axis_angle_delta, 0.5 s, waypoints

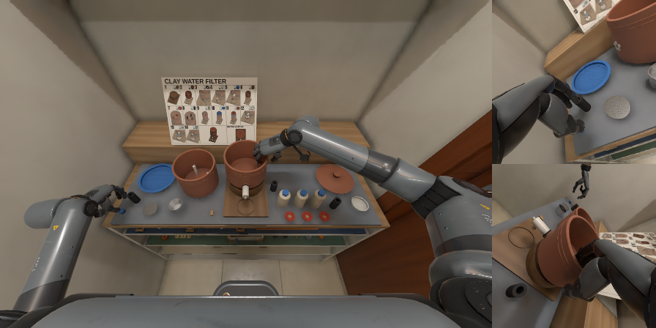R 588 -88 191, 26 0 -97, 0 100 0, 36, tips 17 20 123, 26 73 125, 6 74 124, -15 73 121. L 426 501 116, 9 0 -100, -99 -12 -9, 35, tips 17 -21 123, 26 -73 124, 6 -73 124, -13 -40 67. Base. Head 0 50. Camera 127 0 710, 64 0 -77, 0 -100 0

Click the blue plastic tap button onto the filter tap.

right position: 0.0 0.0 0.0; gripper: 3.7; thumb: 0.0 0.0 0.0; index: 0.0 0.0 0.0; middle: 0.0 0.1 0.0; ring: 0.0 0.0 0.0
left position: 0.7 4.5 -4.3; rotation: -0.04 0.39 0.92 12.2; gripper: 3.4; thumb: 0.0 0.0 0.0; index: 0.0 0.0 0.0; middle: 0.0 0.0 0.0; ring: 0.0 0.0 -0.1
base: 0.0 0.0 0.0
head: 0.2 0.0
